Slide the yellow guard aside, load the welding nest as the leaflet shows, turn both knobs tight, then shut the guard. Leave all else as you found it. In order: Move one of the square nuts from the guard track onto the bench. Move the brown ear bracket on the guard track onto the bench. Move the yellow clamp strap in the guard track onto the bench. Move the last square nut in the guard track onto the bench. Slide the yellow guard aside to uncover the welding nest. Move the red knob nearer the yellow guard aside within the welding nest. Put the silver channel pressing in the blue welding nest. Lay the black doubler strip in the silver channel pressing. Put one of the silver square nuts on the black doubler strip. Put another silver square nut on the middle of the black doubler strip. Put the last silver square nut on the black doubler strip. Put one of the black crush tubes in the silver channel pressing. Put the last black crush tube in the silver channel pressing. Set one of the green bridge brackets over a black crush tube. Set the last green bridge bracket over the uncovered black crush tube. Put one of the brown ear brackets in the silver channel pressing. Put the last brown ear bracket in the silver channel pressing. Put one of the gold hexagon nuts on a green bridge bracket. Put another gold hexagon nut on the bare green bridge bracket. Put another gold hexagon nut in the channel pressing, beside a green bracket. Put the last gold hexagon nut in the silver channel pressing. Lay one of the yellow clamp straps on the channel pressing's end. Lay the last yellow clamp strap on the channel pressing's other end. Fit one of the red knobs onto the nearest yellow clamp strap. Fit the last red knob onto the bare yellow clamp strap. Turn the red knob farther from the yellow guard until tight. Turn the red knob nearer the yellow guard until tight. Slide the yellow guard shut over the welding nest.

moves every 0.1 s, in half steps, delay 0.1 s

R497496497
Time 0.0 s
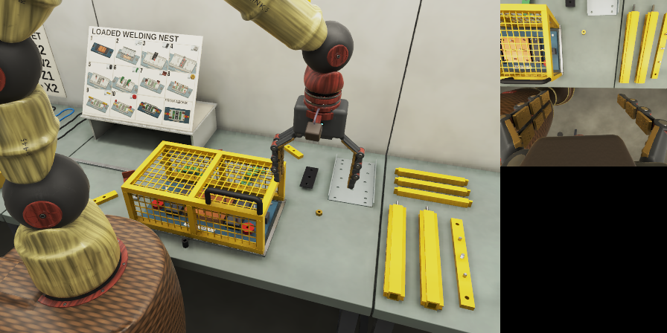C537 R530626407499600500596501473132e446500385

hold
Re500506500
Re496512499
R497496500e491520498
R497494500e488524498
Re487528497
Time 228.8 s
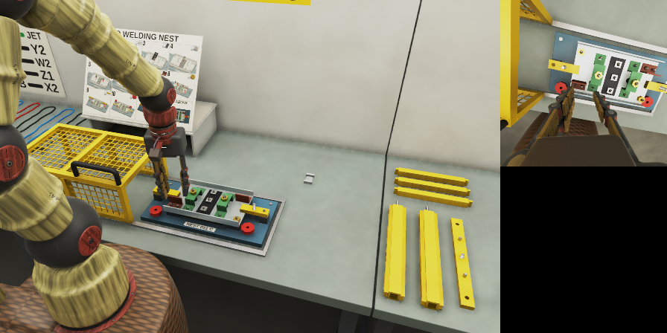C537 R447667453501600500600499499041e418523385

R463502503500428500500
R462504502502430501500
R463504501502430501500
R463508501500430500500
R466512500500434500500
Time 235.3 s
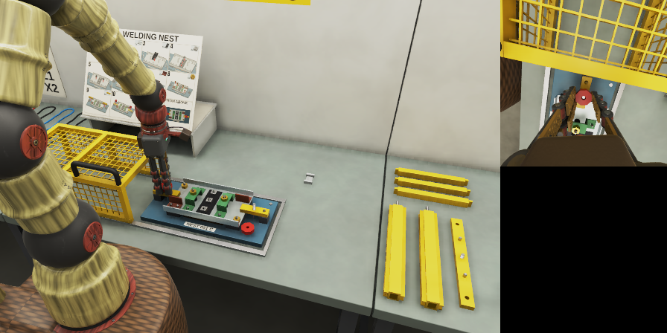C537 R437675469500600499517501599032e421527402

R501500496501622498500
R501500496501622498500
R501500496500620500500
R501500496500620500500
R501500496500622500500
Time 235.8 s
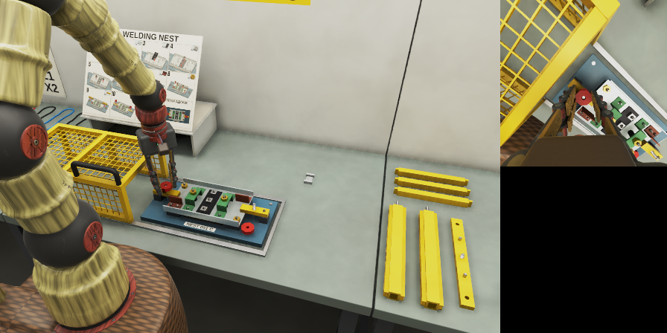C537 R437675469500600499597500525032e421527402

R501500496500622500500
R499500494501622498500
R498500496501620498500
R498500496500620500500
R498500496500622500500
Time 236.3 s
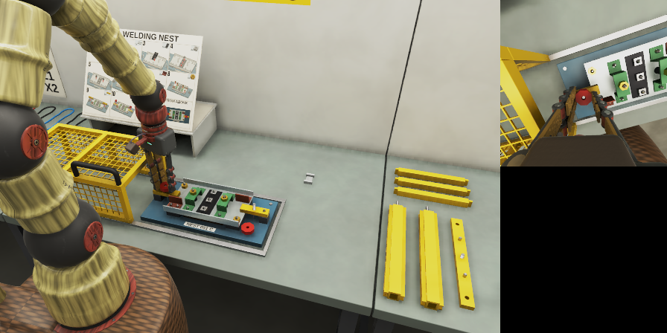C537 R438675469500600500570500428032e421527402

R498500496500622500500
R498500496500622500500
R498500496500620500500
R497500497500620500500
R498500499500622500500
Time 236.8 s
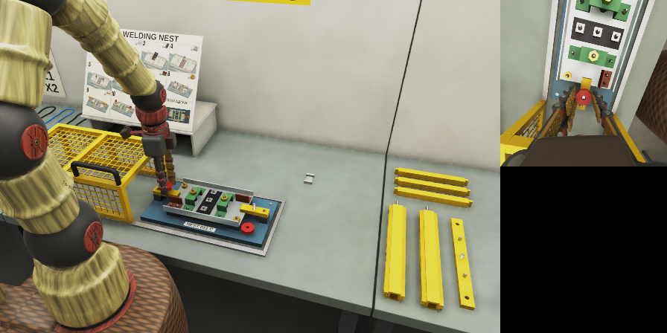C537 R438675469500600499483499401032e421527402

R498500499500622500500
R498500499501622498500
R498500499501620498500
R498500499500614500500
R498500499501574498500
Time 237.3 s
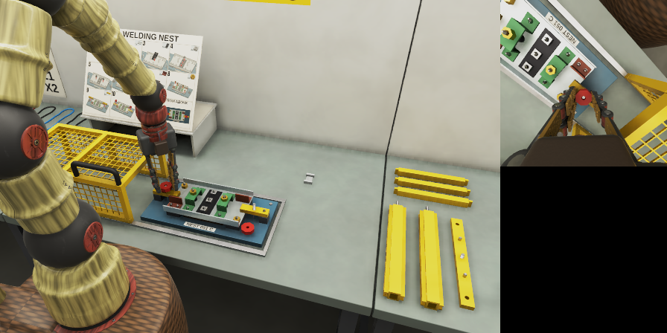C537 R438675468500600499406500465032e421527402

R498500499501532498500
hold
hold
R498500499500500500510
hold
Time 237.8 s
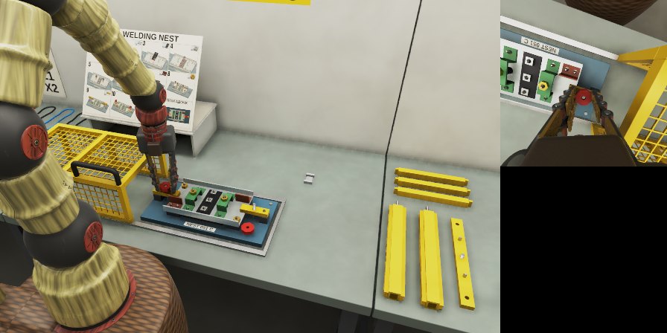C537 R438675468500600499400500498032e421527402

hold
hold
hold
hold
hold
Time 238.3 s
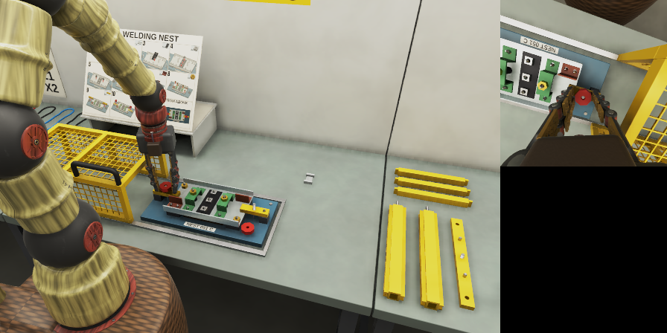C537 R437675469500600499400500498042e421527403

hold
R503492497
R503468497
R505438497
R516422490503494500500
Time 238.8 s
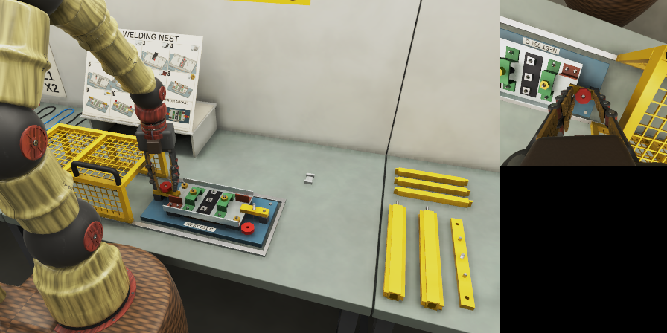C537 R437672469500600499400500498042e421526401

R535428477504486501500
R567452457506474499500
R595476442508464499500
R614492431510456498500
R620498428511454496500
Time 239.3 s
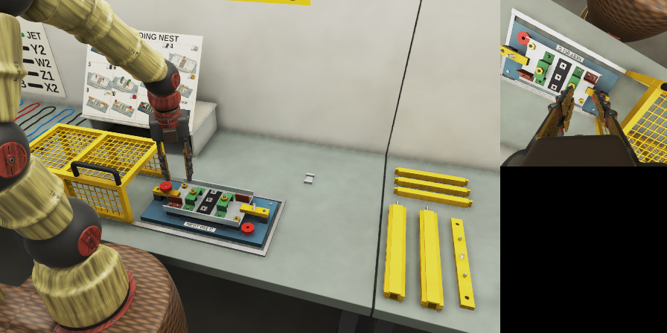C537 R452660460499600506402500478042e418522386

R621502426511454493500
R620506425511454493500
R618512427510454491500
R614518428510456491500
R599532437509462489500
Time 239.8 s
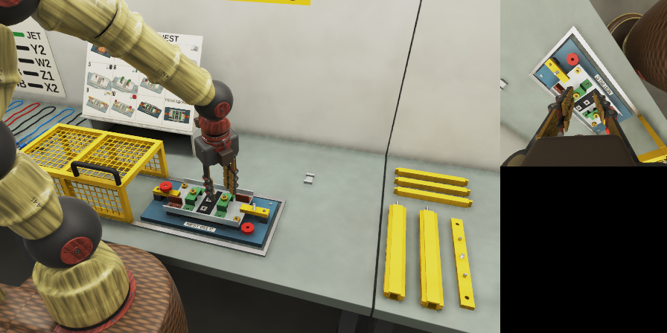C537 R481661442498599517419508442042e421523382

R581544450505470491500
R550558468502480494500
R524562484501490496500
R504544493
R498518496498500496500
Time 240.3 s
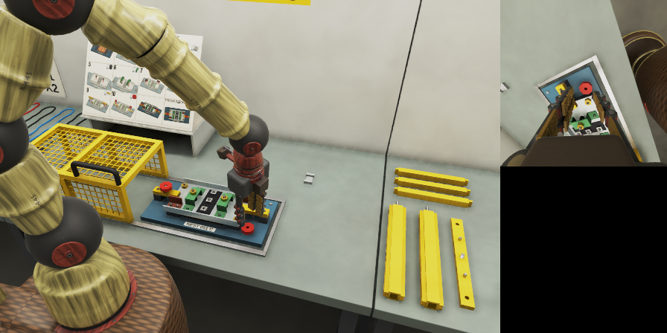C537 R496674434497598521432514428042e435528387

hold
hold
hold
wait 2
R496498499
hold
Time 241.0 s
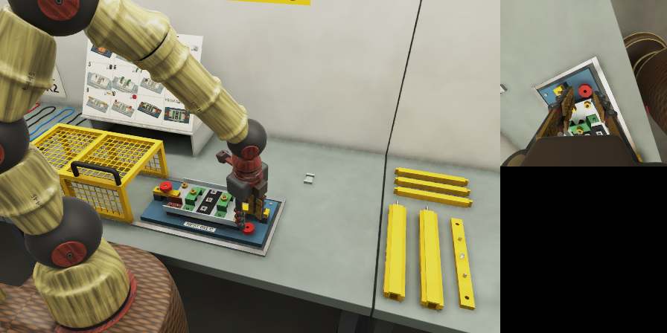C537 R496675434499598521432514428042e436528388

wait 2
R498496499500500500496
hold
R497500500
R496518502
R495536503
R496542502
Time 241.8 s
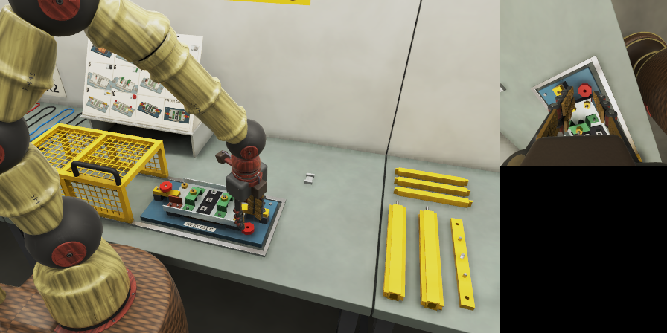C537 R495676434499598520432514428041e437529388

R497532500
R498516499
hold
hold
R498496499501502498486
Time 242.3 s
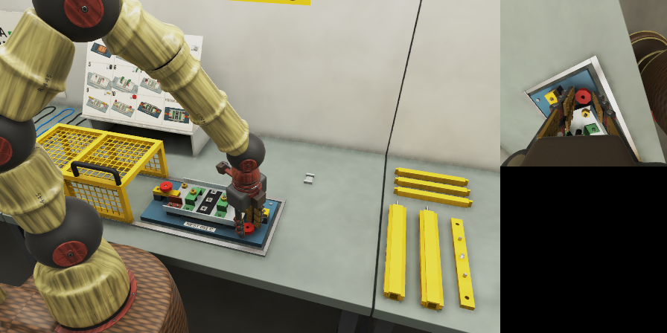C537 R495684434499598520432514428038e441532391

hold
R498498499500500500500
hold
hold
hold
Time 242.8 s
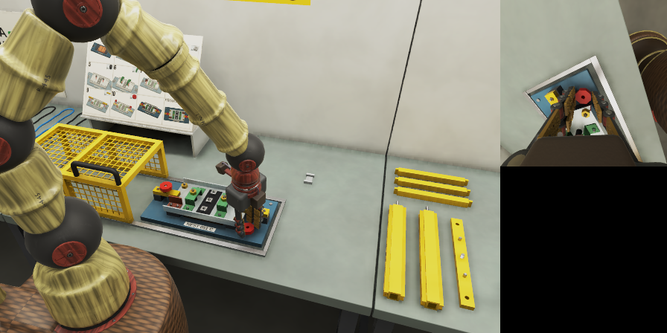C537 R495684434499598521432514428034e441532391

hold
hold
hold
hold
hold
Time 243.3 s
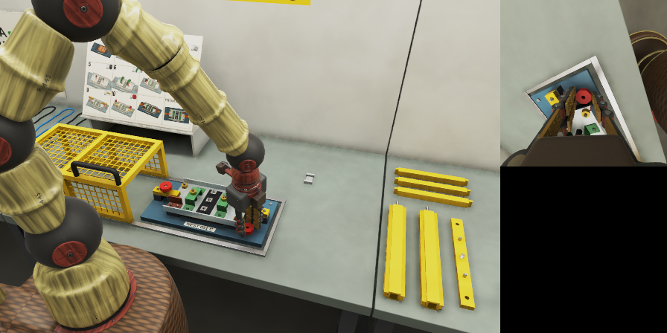C537 R495684434499598521432514428033e441532391

hold
R500466497
R500434497
R499404502
R488404505
R472422524500496500500
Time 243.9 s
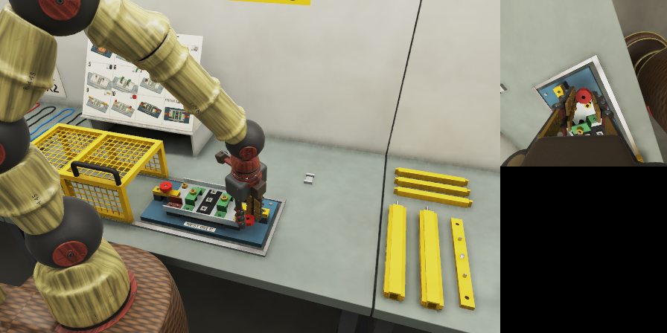C537 R495673434500598521432515428033e434527387

R455448538498492499500
R455472541497478497500
R469482531495460493500
R485490518495444491500
R494492511495436488500
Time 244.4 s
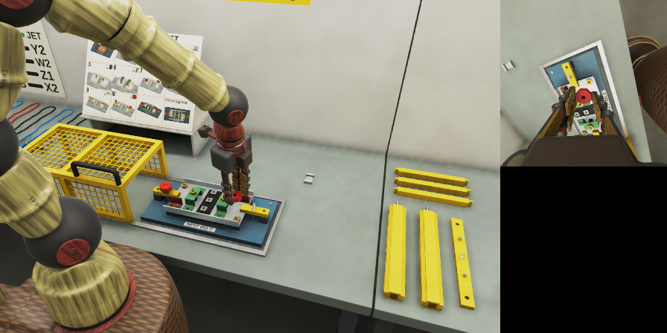C537 R487661442500598518444515419033e424524384

R499494504493432489500
R502494504492430488500
R502494504492430488500
R502494504491432490500
R503496503491432492500
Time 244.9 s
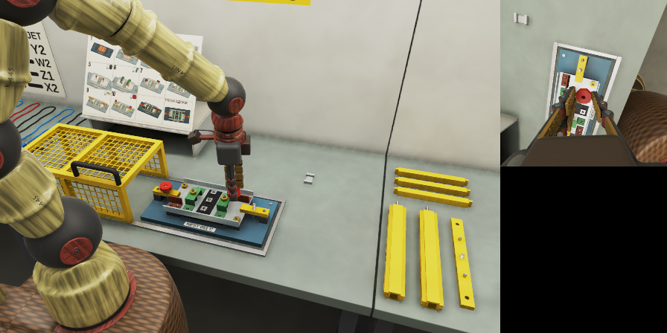C537 R487660444501599512500512401033e425524385

R505496504491430492500
R505498504491430492500
R506496502491430492500
R506498502491430495500
R507498504490430497500
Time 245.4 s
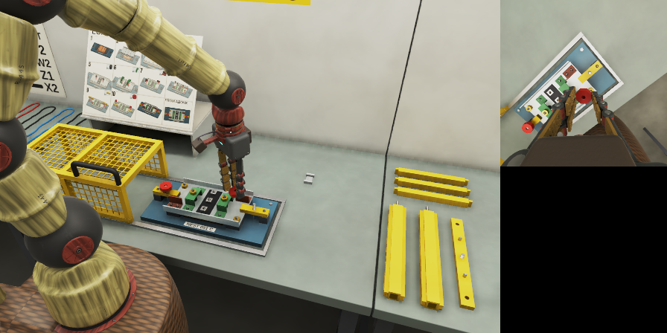C537 R488660445502600505558502419033e427524388

R509498502490430497500
R510498503488430498500
R512496502490430499500
R512498502490430499500
R510498501489430501500
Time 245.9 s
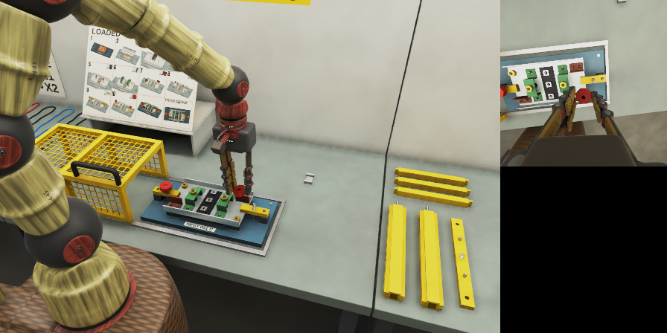C537 R491660447503600497596496474033e431525392

R510498501489430501500
R513496503489432504500
R514496502489432504500
R514498502488430505500
R514498502488430505500
